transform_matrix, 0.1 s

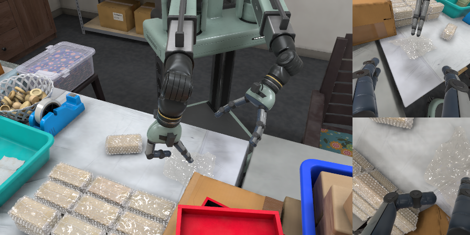R 584 -482 80, -1 -26 -97, 1 97 -26, 54, tips 0 28 107, 12 99 132, -12 99 132. L 557 -217 101, 18 -76 -63, -97 -26 3, 126, tips 0 75 145, 12 -74 147, -12 -74 147. Camera 1093 -623 692, -71 28 -65, 37 93 -1
right matrix: -1.000 0.011 -0.005 0.584 0.012 0.966 -0.256 -0.482 0.002 -0.257 -0.967 0.080; gripper: 0.054; thumb: 0.000 0.028 0.107; index: 0.012 0.099 0.132; middle: -0.012 0.099 0.132
left matrix: 0.185 -0.966 0.179 0.557 -0.599 -0.256 -0.758 -0.217 0.779 0.033 -0.627 0.101; gripper: 0.126; thumb: 0.000 0.075 0.145; index: 0.012 -0.074 0.147; middle: -0.012 -0.074 0.147

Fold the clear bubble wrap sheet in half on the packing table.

right matrix: -1.000 0.010 -0.001 0.593 0.010 0.967 -0.256 -0.473 -0.001 -0.256 -0.967 0.052
left matrix: -0.023 -0.995 0.095 0.542 -0.537 -0.068 -0.841 -0.236 0.843 -0.071 -0.533 0.087
